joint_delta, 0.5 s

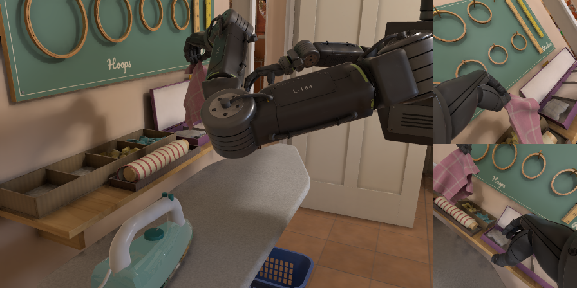R joints 69 72 -69 121 56 -40 51, 536 -207 1155, 27 33 -90, 91 21 35, 45, tips 13 11 105, 17 68 105, 4 68 105, -11 69 102, -23 70 92. L joints 66 33 -48 112 35 -63 47, 595 36 1274, 48 -36 -80, -76 28 -58, 0, tips 15 -43 101, 14 -50 106, 3 -44 103, -10 -41 102, -23 -43 92. Torso joints 835. Base. Camera 37 911 1366, 48 -82 -30, -87 -50 0

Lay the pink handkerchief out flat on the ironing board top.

R468474489399738594409499t500500500i501500500m500501500r500500500 L507523505480633581394500t502484490i503518493m501504498r500500500l500500500
